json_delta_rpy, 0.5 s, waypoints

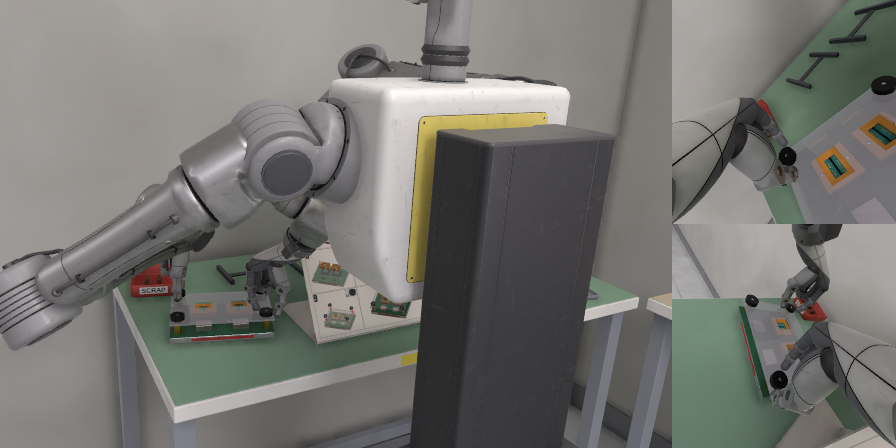R 401 111 62, 0 0 -100, 88 48 0, 20, tips 14 25 134, 16 76 135, 7 47 80, -11 44 71. L 557 239 61, 0 0 -100, -93 36 0, 20, tips 14 -25 134, 16 -76 136, 7 -47 80, -11 -43 71. Base. Camera -638 564 589, 83 -48 -30, -49 -87 4

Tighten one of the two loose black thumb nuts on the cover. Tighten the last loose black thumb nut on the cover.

{"right": {"position": {"x": -1.3, "y": 1.1, "z": 0.6}, "rotation": {"roll": 0.1, "pitch": 0.1, "yaw": -0.2}, "grip": 0.15, "thumb": {"thumb_x": 0.5, "thumb_y": 3.5, "thumb_z": 0.0}, "index": {"index_x": 0.0, "index_y": -4.0, "index_z": 0.0}, "middle": {"middle_x": -0.1, "middle_y": 0.2, "middle_z": 0.3}, "ring": {"ring_x": 0.0, "ring_y": 0.0, "ring_z": 0.1}}, "left": {"position": {"x": 0.1, "y": 0.9, "z": 0.6}, "rotation": {"roll": 0.3, "pitch": -0.2, "yaw": -0.1}, "grip": 0.15, "thumb": {"thumb_x": 1.0, "thumb_y": -3.5, "thumb_z": 0.0}, "index": {"index_x": 0.0, "index_y": 4.5, "index_z": 0.0}, "middle": {"middle_x": -0.1, "middle_y": 0.6, "middle_z": -0.2}, "ring": {"ring_x": 0.0, "ring_y": 0.0, "ring_z": -0.7}}}
